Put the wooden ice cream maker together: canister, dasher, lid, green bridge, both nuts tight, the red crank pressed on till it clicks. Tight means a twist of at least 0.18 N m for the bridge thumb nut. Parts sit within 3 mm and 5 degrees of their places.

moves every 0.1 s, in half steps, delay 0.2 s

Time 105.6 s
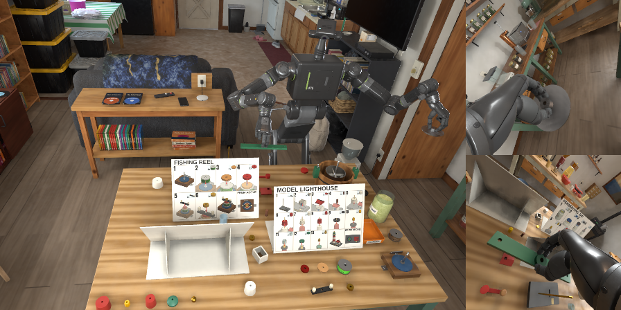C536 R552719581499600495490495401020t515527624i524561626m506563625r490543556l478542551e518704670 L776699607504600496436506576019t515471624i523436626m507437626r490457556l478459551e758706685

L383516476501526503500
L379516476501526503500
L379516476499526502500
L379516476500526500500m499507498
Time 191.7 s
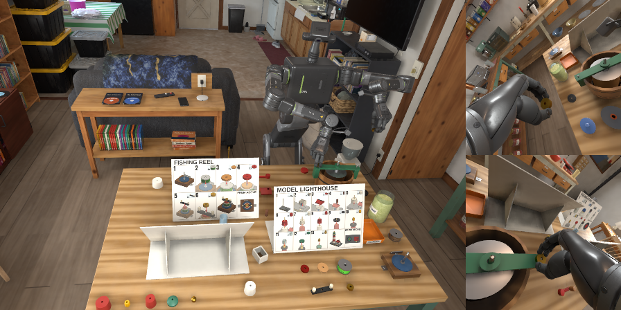C536 R624739571500600498446498416017t515531624i525561625m507565625r490543556l478542551e559675607 L698703603501600498481502598019t515471624i523437625m507437625r490457556l478458551e752666671

R497502498502598501500e601486507
R497502498502596501500t505528488m499488495e596478511
R498502496502592501500
R499500497500582500500
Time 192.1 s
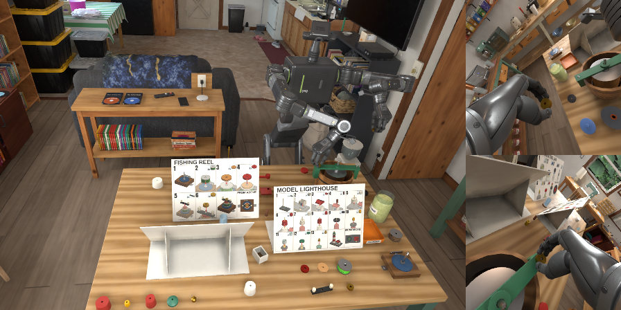C536 R624739571499600499406499465017t515531624i525561625m507565625r490543556l478542551e575676607 L697703603501600498481502598019t515471624i523437625m507437625r490457556l478458551e752665671

R498500499500568500500
R498502499500548500500e548506510
R498502499502532501500
R498500499501518498500
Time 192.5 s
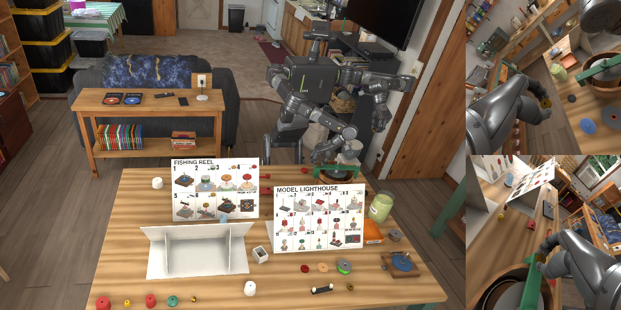C536 R624739571498600499402498518017t514532624i525561625m506565625r490543556l478542551e586677609 L697703603501600498481502598019t515471624i523437625m507437625r490457556l478458551e752665671

hold
Rt507528489m499486495
hold
hold
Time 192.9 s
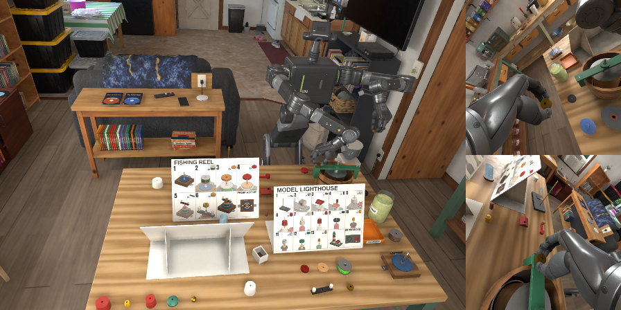C536 R624739571498600500406499533017t513532624i525561625m506565625r490543556l478542551e589678610 L697703603501600498481502598019t515471624i523437625m507437625r490457556l478458551e752666672

R499502497502498501500t504515496i498494498m500494498
Rt499500500i499500500m501501500
R499502497502496501500t500499500i500501500m501502500
R499502497501492498500t500499500i500501500m500502500
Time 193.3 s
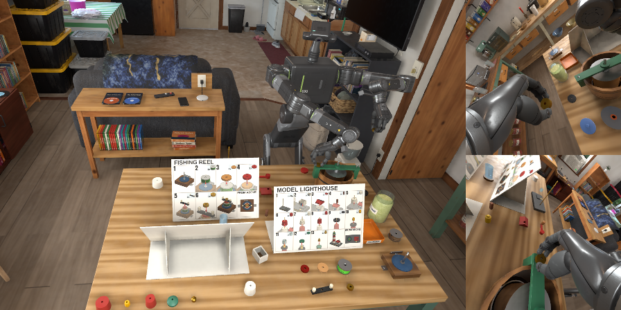C536 R624739571498600500405498533017t514531624i525561625m505565625r490543556l478542551e589678610 L697703603501600498481502598019t515471624i523437625m507437625r490457556l478458551e752666672

R499502497501476498500t500499500i500502500m500502500e495480497
R499504497501454498500t500499500i500502500m500503500 Lt502486496
R499504497500424500500t501493500i500508500m500506500r500500503l500499503
R499504497500404500500i499506500m500504500r500499504
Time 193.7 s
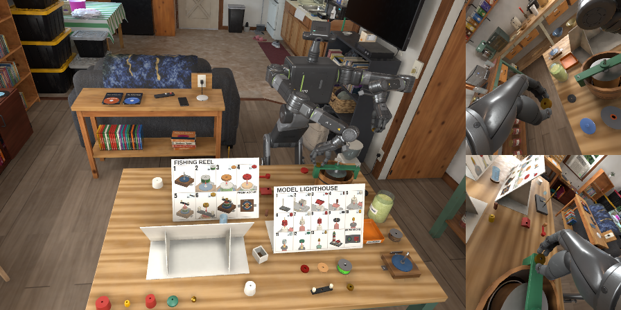C536 R624739571498600500403498523023t513528625i525564625m506568626r490543556l478542551e588677610 L697703603501600498481502598019t515471624i523437625m507437625r490457556l478458551e752666672

R498502496500392500500t501496500m500501500r500498507l501498506
R498504496500392500500i499501500l500499503
R498504499502406501500r500500504l500500503
R498504499502424501500r500500502l500500502
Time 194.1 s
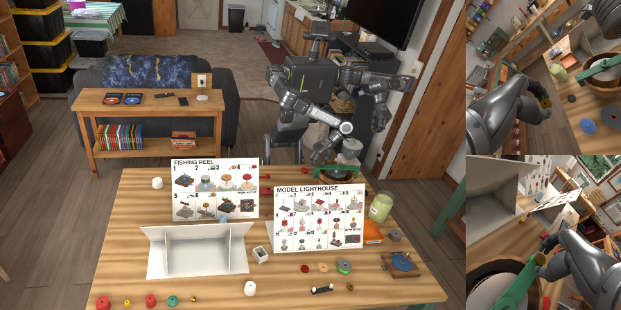C536 R624739571498600499408498462034t514522625i524570625m506572626r490541562l478540556e577671607 L697703603501600498481502598019t516471624i523437625m507438625r490457556l478458551e752666672

R499502497500456500500r500500502
R499504497501482498500
Rr500500501l501500501
hold
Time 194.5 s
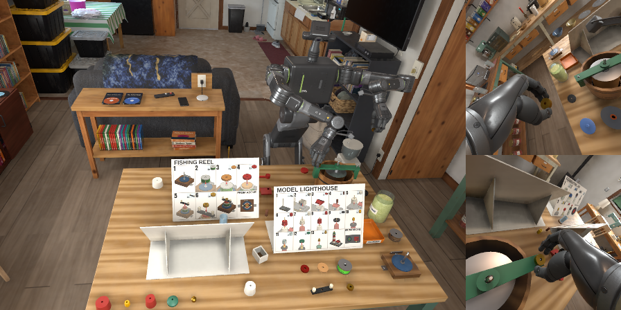C536 R623739571499600498433498426034t514522625i524571626m506571625r490541565l478540558e566667607 L697703603501600498481502598019t516471624i523437625m507438625r490457556l478458551e752666672

hold
Rl500499501
hold
hold
R498504499
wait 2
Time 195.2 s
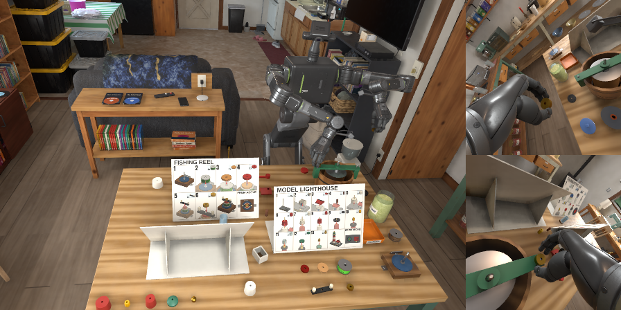C536 R623739571499600499433498426034t514522625i524571626m506571625r490541566l479539560e566667607 L697703603501600498481502598019t516471624i523437625m507438625r490457556l478458551e752666672

hold
Rt501506500i500494500m500495500
R499502497500502500500
Rt500506500i500494500m500495500
R501502498500504500500t500505500i500494500m500495500
Rt500502500i500494500m500495500
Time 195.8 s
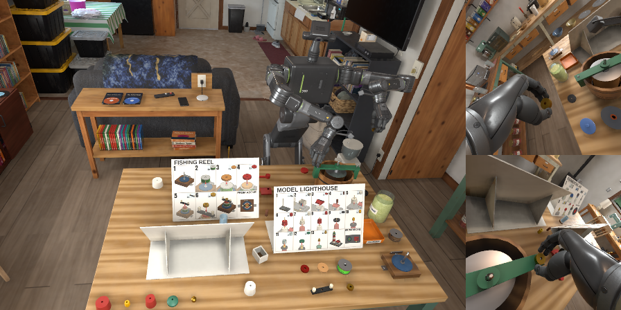C536 R623739571499600499433498426025t515527625i524566626m506567626r490541566l479539560e566667607 L697703603501600498481502598019t516471624i523437625m507438625r490457556l478458551e752666672

R501504498i499498499m500499499
R501504498500502500500t501512496i498494497m500495497r500500499l500500499
R503504499500504500500t502523492i498489496m500490495r500500497l501500497
R501504498500506500500t503528489i498484495m500486494
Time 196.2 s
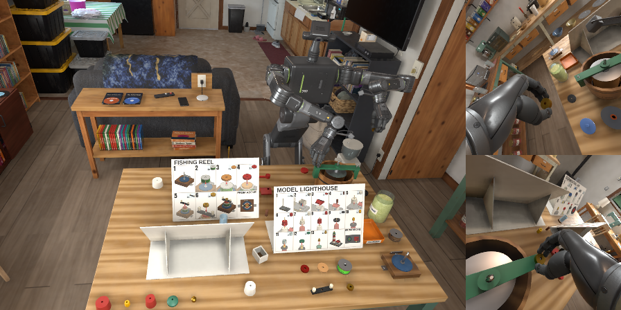C536 R624739571499600498431498427021t515528625i524563626m506564626r490541566l479539560e566667607 L697703603501600498481502598019t516471624i523437625m507438625r490457556l478458551e752666672

R501502498501508498500r500500497l501501497
R501502498501518498500r500500497l501501497
R501502498500530500500
R501502498500540500500m498485494r500500497l500500498
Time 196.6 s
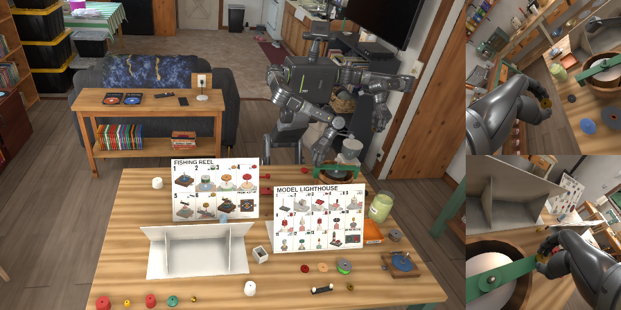C536 R624739572499600498429498430018t515531624i525563626m507565625r490541563l479539557e567668607 L697703603501600498481502598019t516471624i523437625m507438625r490457556l478458551e752666672

R501502498500544500500
R500502500503544499500r500501497l500500498
R500502500503544499500
R500502500501544498500t508525490m500484493l500501498
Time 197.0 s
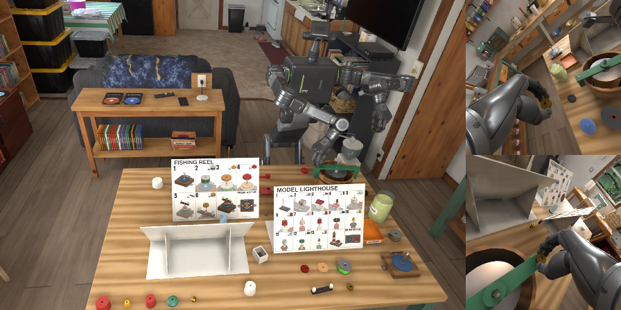C536 R624739571498600498415498448017t512532624i525562625m506565626r491540559l479540554e572671607 L697703603501600498481502598019t516471624i523437625m507438625r490457556l478458551e752666672

R500502500500544500500t509524491r499501499
R500502500500544500500
R500504500502544501500e550500509
R499504502500544500500t511524491i496486494r500501499l500501499
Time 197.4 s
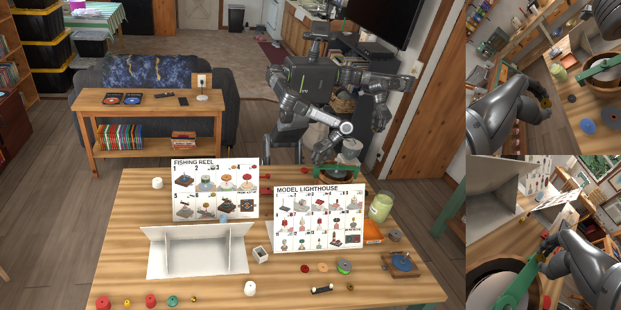C536 R624739571499600499404498474015t511533623i526562625m505565626r490542557l479541552e578674607 L697703603501600498481502598019t516471624i523437625m507438625r490457556l478458551e752666672

R499502502500542500500
R499504502501534498500
R501504498503524499500
R501504498502514501500t512524491
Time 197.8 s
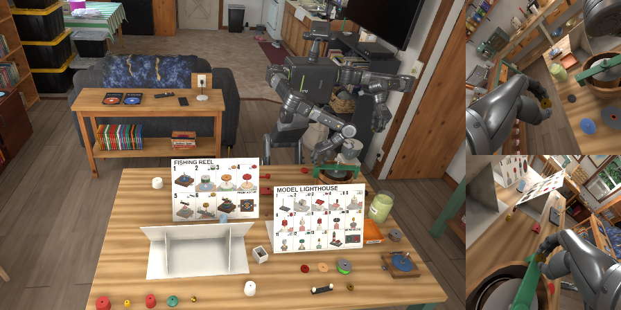C536 R624739571498600499400498501015t511533623i526561625m505565626r490543556l478542551e583675608 L697703603501600498481502598019t516471624i523437625m507438625r490457556l478458551e752666672

hold
R500502500500504500500
Rt514524490m500483492
hold
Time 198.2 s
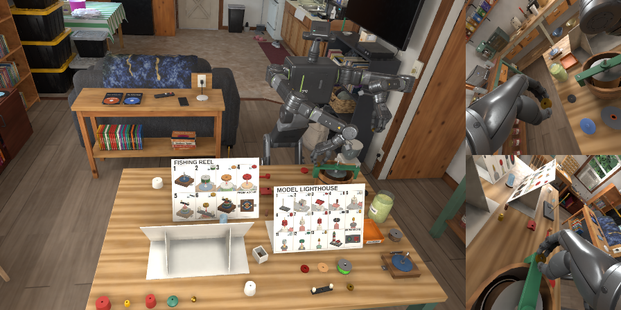C536 R624739571498600500401498511015t511533623i526561625m505565626r490543556l478542550e586676609 L697703603501600498481502598019t516471624i523437625m507438625r490457556l478458551e752666672

Rt507512497i497493498m501491497 Lt500486495i499507498
Rt499500500i500499500m501500500
Rt498499500i500501500m500501500
Rt499498500m499501500
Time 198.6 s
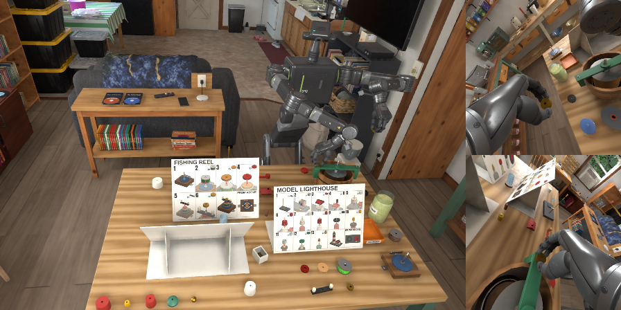C536 R624739571498600500401498512015t512533623i526561625m505565626r490543556l478542550e585676609 L697703603501600498481502598019t516471624i523437625m507438625r490457556l478458551e752666672

Ri499501499m499501499
Rt500497500i499502500m500502500
R499502497t502491500i499509499m501507499r500500503l500499503
R499496497t503489501i499512500m501508500r500499504
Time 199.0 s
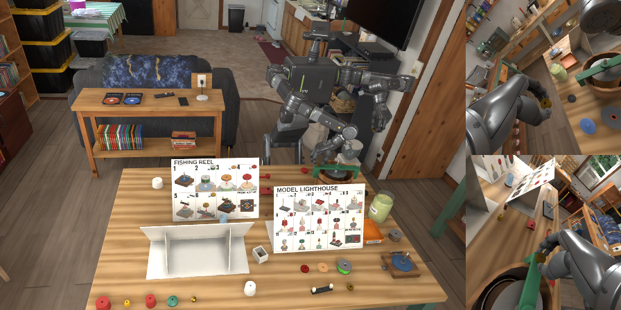C536 R624739571498600500401498512021t511531623i526564625m505568626r490543556l478542550e586676609 L697703603501600498481502598019t515471624i524437625m507437625r490457556l478458551e752666672

R499482497t503491501i498511500m501505500r500498507l501498506
R498460496i498504501m501501500l500499503e509462501
R499448495t502498500i499499500r500501503e511448502
R499446495r500500502l500500502e511444502
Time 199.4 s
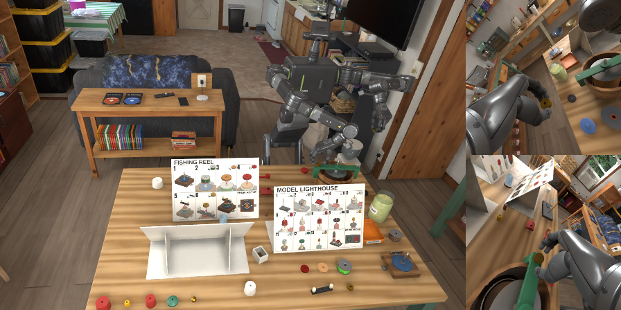C536 R624736572498600500401498512041t514520624i524577625m506575626r490541562l478540555e586676609 L697703603501600498481502598019t515471624i524437625m507437625r490457556l478458551e752666672

R499462497r500500502e514460504 Le516504540
Re513472506 Lt502486496
R498496496r500499501l501500502
Rr500499501
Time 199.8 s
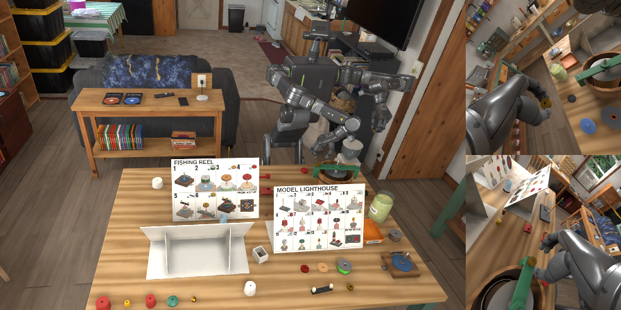C536 R624727572498600500401498512041t515519624i524575625m506575625r490541565l478540558e585667609 L697703603501600498481502598019t515471624i524437625m507437625r490457556l478458551e752665672

hold
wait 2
R500504496
hold
hold
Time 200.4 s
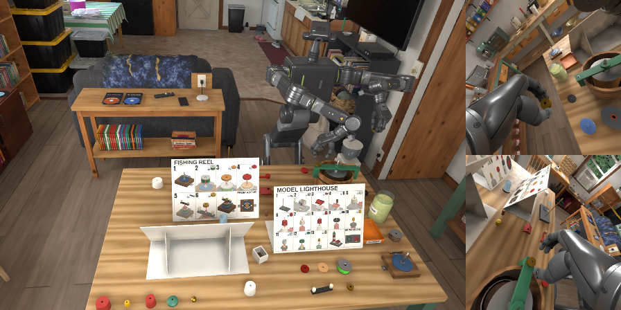C536 R624726572498600500401498512041t515519624i524575625m506575625r490540566l479540559e585666609 L697703603501600498481502598019t515471624i524437625m507437625r490457556l478458551e752666672

R500504496
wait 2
R496502495500494500500
R490502497500488500500 L498502496500502500500
R481500493499478502500e486472501
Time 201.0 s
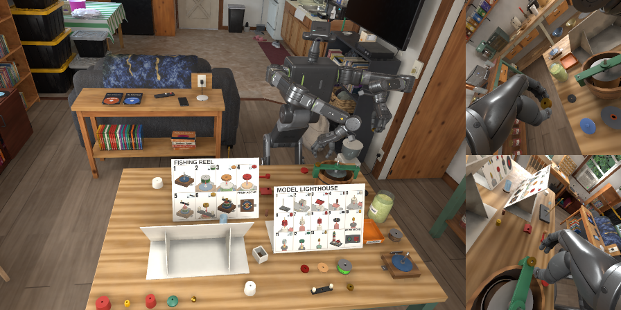C536 R624726572498600500401498512041t515519624i524575625m506575625r490540566l479540559e585666609 L697703603501600498481502598019t515471624i524437625m507437625r490457556l478458551e752666672

R472500492499472502500e482462499 L498502496500500500500
R466498491499464502500e471460499
R464500490499462502500e465464500 L496504495500498500500
R464500490499460502500 L495508490500494500500
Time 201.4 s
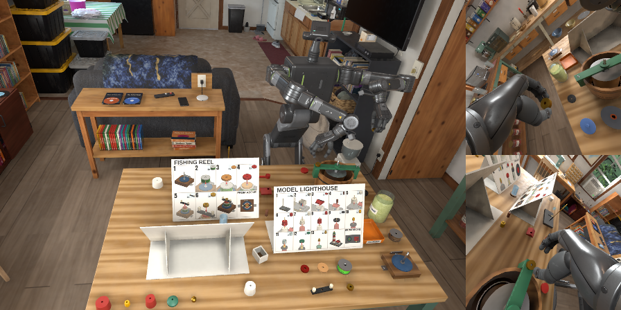C536 R622726571497600499400497500041t515519624i524575625m506575625r490540566l479540559e581663608 L697703603501600498482502598019t515471624i524437625m507437625r490457556l478458551e752665672

R464498490499460502500 L490514482500490500500
R466498491499460502500 L481526470501480498500
R464498490499460502500 L471538459501472498500
R464500490499460502500 L463546449500466500500
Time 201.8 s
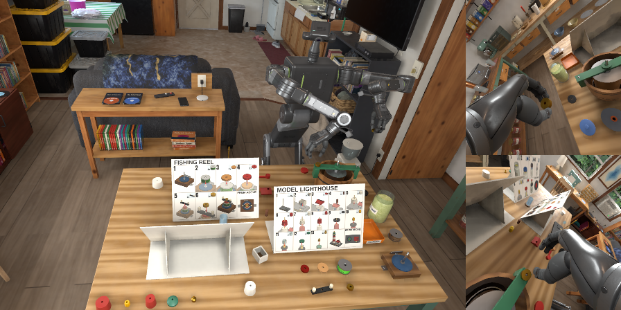C536 R615725570497600497403496474041t515519624i524575625m506575625r490540566l479540559e571658608 L697704602501600498478502598019t515471624i524437625m507437625r490457556l478458551e751666670

R462500489499460502500 L463548445500462500500
R464500490499460502500 L461550444500462500500
R466498491499460502500 L461548444500460500500
R466498491499460502500 L461548444500460500500e456516450
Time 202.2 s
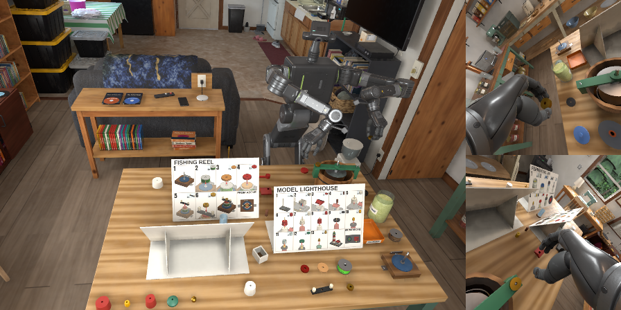C536 R608725568496600495414494450041t515519624i524575625m506575625r490540566l479540559e560654609 L691711594501600499459502591019t515471624i524437625m507437625r490457556l478458551e744668657

R464498490497460501500 L460548446500460500500
R462500489497460501500 L459548445500462500500
R464496490497460501500 L459544445498462499500
R464500490499460502500e452478518 L459546447498464499500
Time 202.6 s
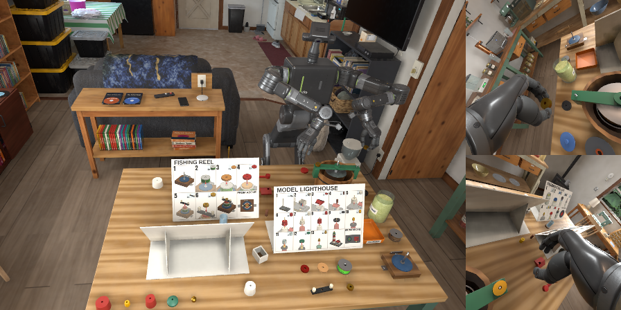C536 R602724567497600493430493429041t515519624i524575625m506575625r490540566l479540559e548653611 L684720584501600499436501577019t515471624i524437625m507437625r490457556l478458551e732672643

R465500488499460502500 L463544452500466500500
R465498488499458502500 L471534464500474500500
R464504490499458502500 L480526476501482498500
R465498488497460501500 L489512487
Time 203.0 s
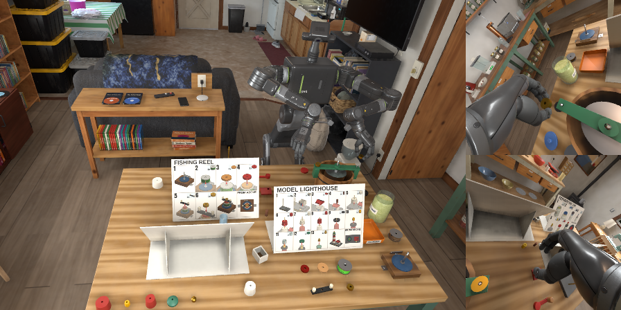C536 R595722565498600491452491413041t515519624i524575625m506575625r490540566l479540559e536651615 L676728575501600499420501560019t515471624i524437625m507437625r490457556l478458551e717676633

R465498488497460501500
R465498488497460501500e454490533
R463500487498460503500e453492535
R463498487497460501500e454496538
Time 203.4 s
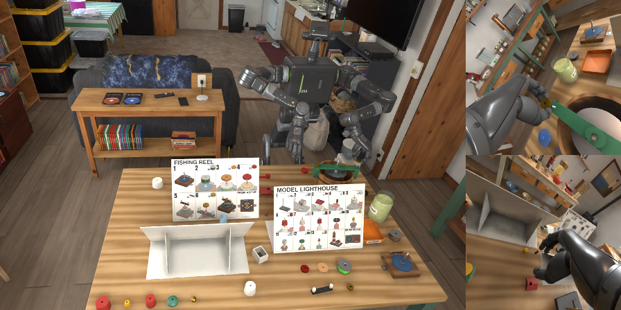C536 R589722564499599489477489403041t515519624i524575625m506575625r490540566l479540559e524652621 L674731572502600500415502553019t515471624i524437625m507437625r490457556l478458551e712678630

R463500487497460501500e450504540
R464498490497462501500e453510539
R467498492497464501500
R474500493500472500500
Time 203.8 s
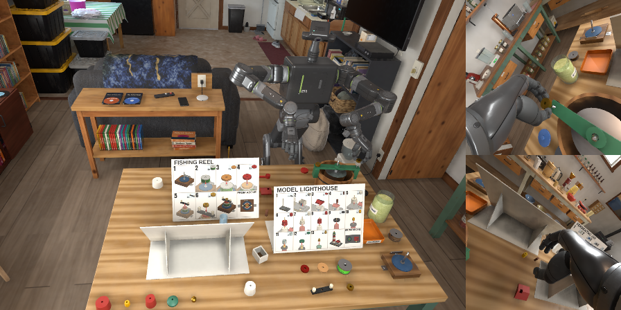C536 R582721562501599487503487401041t515519624i524575625m506575625r490540566l479540559e514652629 L674731572502600500415502553019t515471624i524437625m507437625r490457556l478458551e712678630

R481502493500482500500e479508520
hold
R496504495500496500500
Lt502487497i498508498
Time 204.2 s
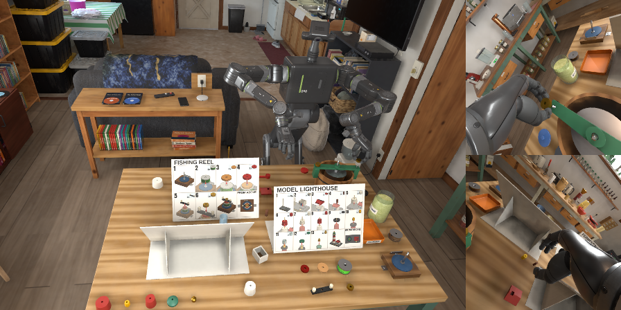C536 R577720561503599486522486404041t515519624i524575625m506575625r490540566l479540559e507655634 L674731573502600500415502553019t515471624i524437625m507437625r490457556l478458551e712678630

hold
hold
hold
L496502495
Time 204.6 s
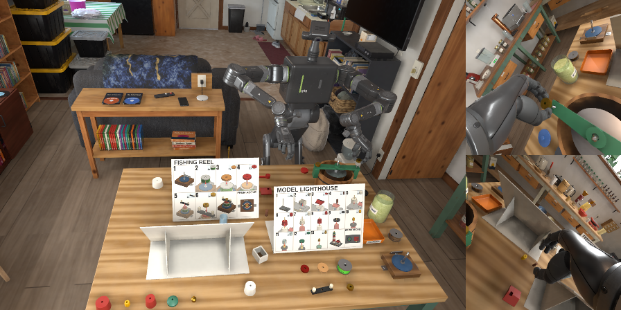C536 R577720561503599486524486404041t515519624i524575625m506575625r490540566l479540559e507656635 L674731572502600500415502553019t516471624i523437626m507437625r490457556l478458551e712678630

R498504496
L497502493
hold
hold
hold
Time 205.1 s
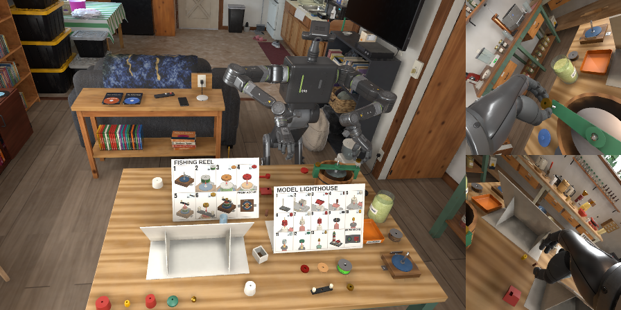C536 R577720561503599486524486404041t515519624i524575625m506575625r490540566l479540559e507656635 L674731572502600500415502553019t516471624i523437626m507438625r490457556l478458551e712678630

L498508496
L498512496
L498520496t500487496
L498524496
L498524496
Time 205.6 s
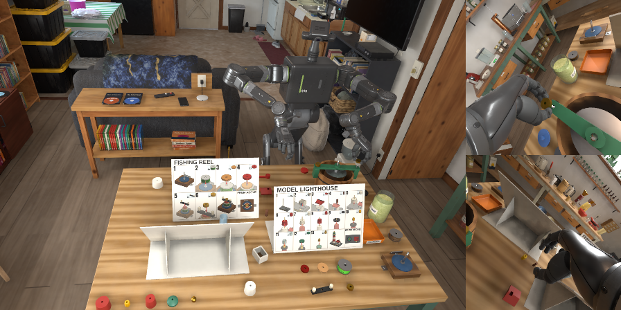C536 R577720561503599486524486404041t515519624i524575625m506575625r490540566l479540559e507656635 L674732572502600500415502553019t516471624i523437626m507438625r490457556l478458551e712678630

L498518496
L499512495
L500510496
L500508496
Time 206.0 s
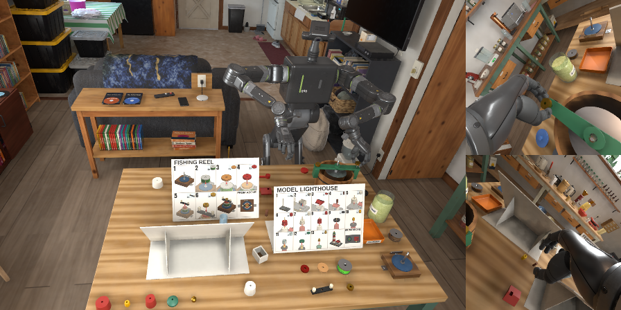C536 R577720561503599486524486404041t515519624i524575625m506575625r490540566l479540559e507656635 L674736572502600500415502553019t516471624i523437626m507437625r490457556l478458551e712680630

L502508497
L499508497
hold
L498506496
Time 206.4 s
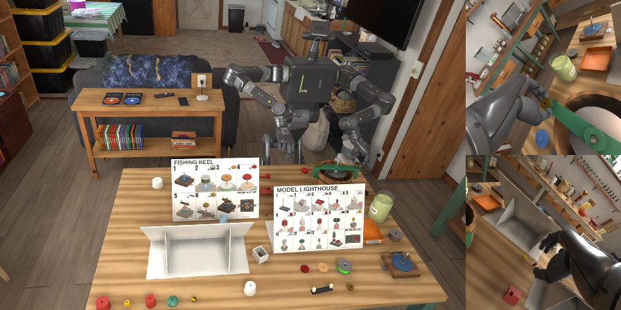C536 R577720561503599486524486404041t515519624i524575625m506575625r490540566l479540559e507656635 L675737572502600500415502553019t516471624i523437626m507437625r490457556l478458551e712681631

L497506493
hold
hold
hold
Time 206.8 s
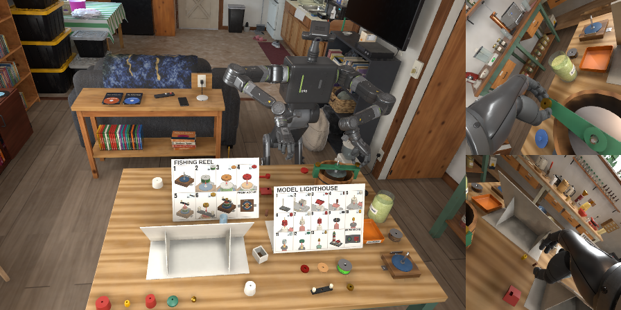C536 R577720561503599486524486404041t515519624i524575625m506575625r490540566l479540559e507656635 L674737572502600500415502553019t516471624i523437626m507437625r490457556l478458551e712681631

L498506496
L498508496
L498510496
L498508496
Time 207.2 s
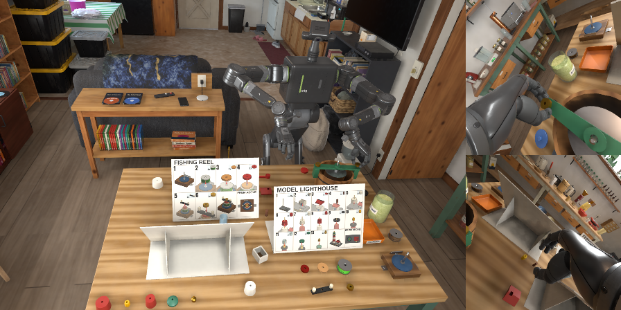C536 R577720561503599486524486404041t515519624i524575625m506575625r490540566l479540559e507656635 L674738572502600500415502553019t515471624i523437626m507437625r490457556l478458551e712681631

hold
hold
L499504495
hold
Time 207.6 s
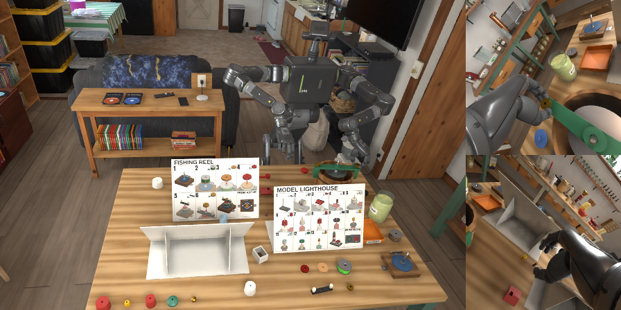C536 R577720561503599486524486404041t515519624i524575625m506575625r490540566l479540559e507656635 L674739573502600500415502553019t515472624i523437626m507437625r490457556l478458551e712682631

hold
L499502495500518500500t500487497i500507497
L499502495500538500500
R498504496 L499502495500570500500t500488497i500506498
L498502496500592500500t501488497m500504499
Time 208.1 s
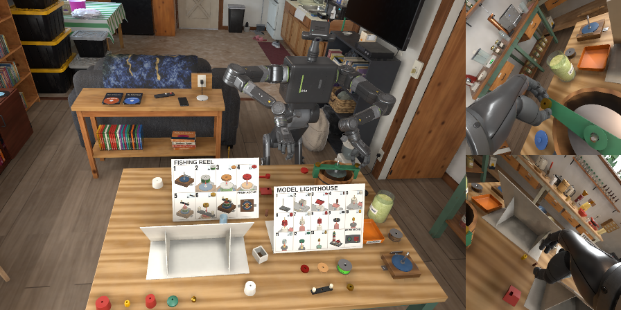C536 R577720561503599486524486404041t515519624i524575625m506575625r490540566l479540559e507656635 L675739573502600499419502559019t515472624i523438625m507438625r490457556l478458551e712682631

L498502496500608500500e606480571
L498502496502612501500t502489497
L498504496502612501500e588476572
L498504496501610503500
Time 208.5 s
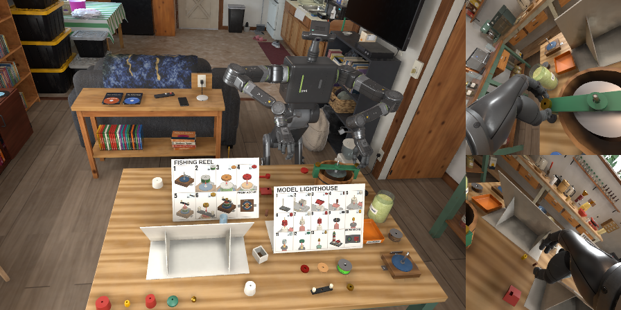C536 R577720561503599486524486404041t515519624i524575625m506575625r490540566l479540559e507656635 L675739572502600499466502594019t515472624i524438625m507438625r490457556l478458551e725680638

L498504496499600502500e557472553
L498502496499588502500
L498502496500580500500
L500504496502576501500
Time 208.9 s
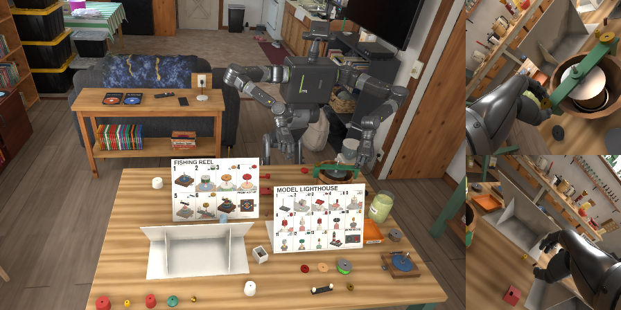C536 R577721561503599486524486404041t515519624i524575625m506575625r490540566l479540559e507656635 L675739572500600499534501594019t515472624i524437625m507438625r490457556l478458551e735676646

L500502496500574500500
L498502496499578502500e505544510
L498502496500586500500e492564502
L499504497502592501500t500490498i499505499
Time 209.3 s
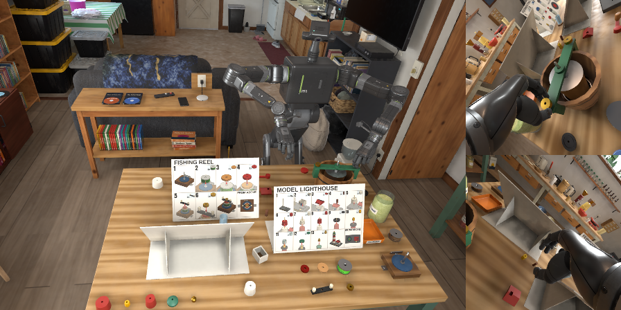C536 R577721561503599486524486404041t515519624i524575625m506575625r490540566l479540559e507656635 L675739572500600499574501567019t516472624i524437625m507438625r490457556l478458551e735676647

L500504496500600500500t500489497i499506498
L499502495500608500500
L499504495500608500500t500494499i499505499m499503499
L500504493500600500500i499505499
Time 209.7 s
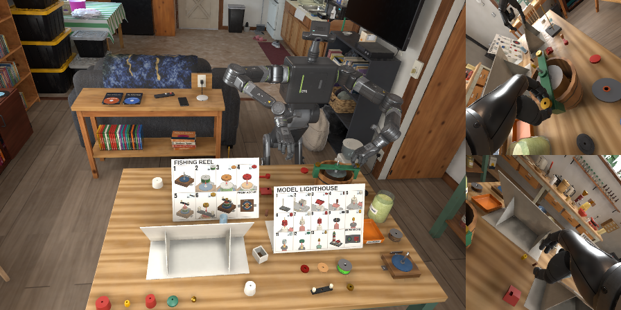C536 R577721561503599486524486404041t515519624i524575625m506575625r490540566l479540559e507656635 L675739572498600500599502512019t516471624i524437625m507437626r490457556l478458551e727686641

L499504490500578500500t500492498
L500504488499554497500t500490497i499506498m500504498
L502504489499528497500t500489497
L502504489
